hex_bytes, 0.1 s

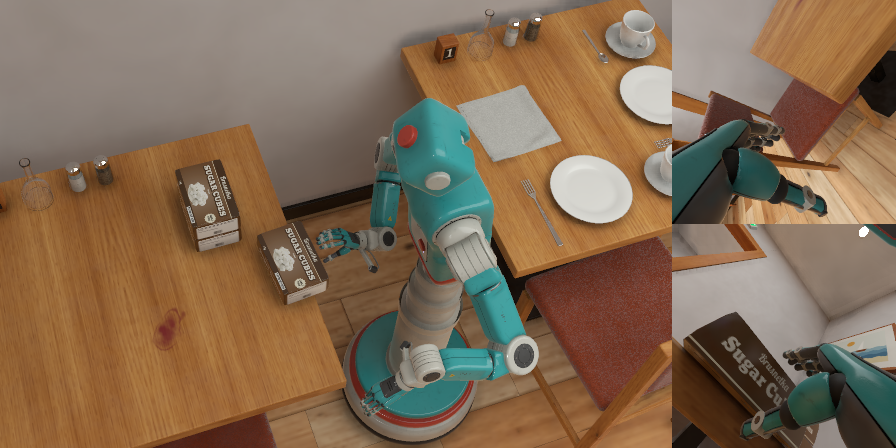R 63 1772 1058, -90 19 -40, -18 -98 -8, 63, tips 11 -8 81, 14 69 82, 2 70 83, -8 70 80, -18 67 68. L 183 1754 700, 0 100 0, 94 0 33, 63, tips 10 8 81, 14 -69 82, 3 -70 83, -8 -70 80, -19 -69 68. Camera 2547, 4 84 54, 100 -5 0

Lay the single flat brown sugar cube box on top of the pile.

7FA8038567A780381000080080080080180D7FF8008008008008008008047FC80E800800800800800800000800800800800800800800800800800800800800800800
